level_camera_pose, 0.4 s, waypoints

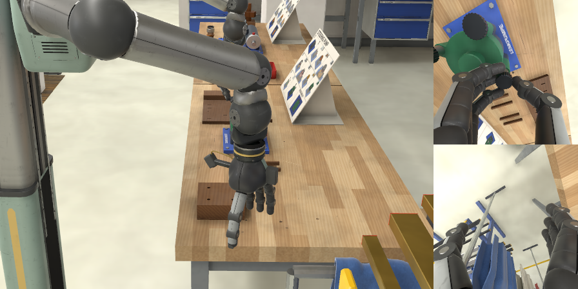R 69 614 994, 1 100 3, 44 -3 90, 122, tips 0 -71 144, 23 69 147, 0 69 147, -23 69 147. L 64 657 1855, 0 100 0, -88 0 47, 22, tips 0 18 144, 23 -10 144, 0 -22 147, -23 -8 143. Base. Camera 806, 1 41 91, 100 -1 0
R517654498501600503544497590122t500500500i500500500m500500500r500500500 L516664714500600500412500547022t500500500i500500500m500500500r500500500 B500500500

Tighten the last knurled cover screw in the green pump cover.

R517654498501600502545498589122i500501500 L516664714500600500482500598006t500486495i500501500m500516496
